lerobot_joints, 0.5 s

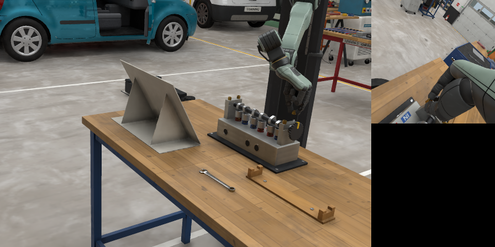R joints 11 47 71 38 -107 -65, 736 3 1065, -1 0 -100, 35 94 -1, 0, tips 20 43 149, 22 69 151, 8 54 76, -14 52 67. Torso joints 703. Base. Camera 2314 -58 1549, -92 -20 -35, -23 97 7
{"j1.pos": 10.6, "j2.pos": 47.2, "j3.pos": 70.6, "j4.pos": 37.9, "j5.pos": -106.7, "j6.pos": -65.0, "grip.pos": 0, "thumb_x.pos": 20.0, "thumb_y.pos": 43.1, "thumb_z.pos": 148.7, "index_x.pos": 22.1, "index_y.pos": 69.2, "index_z.pos": 150.6, "middle_x.pos": 8.2, "middle_y.pos": 54.4, "middle_z.pos": 76.0, "ring_x.pos": -13.8, "ring_y.pos": 52.2, "ring_z.pos": 67.0, "t1.pos": 703.3, "forward.pos": 0.0, "left.pos": 0.0, "turn_left.pos": 0.0}

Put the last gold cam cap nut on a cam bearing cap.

{"j1.pos": 9.7, "j2.pos": 57.9, "j3.pos": 48.4, "j4.pos": 38.5, "j5.pos": -107.3, "j6.pos": -85.9, "grip.pos": 0, "thumb_x.pos": 23.0, "thumb_y.pos": 59.3, "thumb_z.pos": 143.6, "index_x.pos": 24.5, "index_y.pos": 53.6, "index_z.pos": 144.6, "middle_x.pos": 8.2, "middle_y.pos": 53.9, "middle_z.pos": 76.2, "ring_x.pos": -13.7, "ring_y.pos": 52.2, "ring_z.pos": 66.9, "t1.pos": 703.3, "forward.pos": 0.0, "left.pos": 0.0, "turn_left.pos": 0.0}
